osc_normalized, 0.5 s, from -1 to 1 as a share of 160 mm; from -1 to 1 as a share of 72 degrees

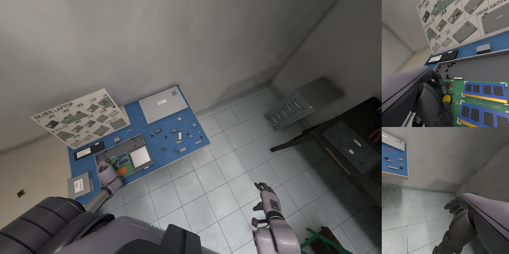R 230 -330 976, 0 0 -100, 100 0 0, 96, tips 15 -12 123, 26 105 124, 5 106 125, -16 106 122, -40 102 103. L 107 538 817, 2 3 -100, -3 -100 -3, 7, tips 15 -29 108, 22 -58 110, 5 -43 68, -12 -41 60, -27 -39 54. Base. Head 19 69. Camera 213 18 1709, 34 12 -93, 32 -95 0

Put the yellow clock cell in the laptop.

[0.000, 0.000, 0.000, 0.000, 0.000, 0.000, -1.00, 0.000, 0.000, 0.000, 0.000, 0.000, 0.000, 0.000, 0.000, 0.000, 0.000, 0.000, 0.000, 0.000, 0.000, 0.000, 0.000, 0.000, 0.000, 0.000, 0.000, 0.000, 0.81, -0.003, 0.039, 0.004, 0.000, -0.037, 0.009, 0.000, 0.003, 0.010, 0.000, 0.000, -0.008, 0.000, 0.000, 0.000, 0.000, 0.000, 0.000, 0.000, 0.000]
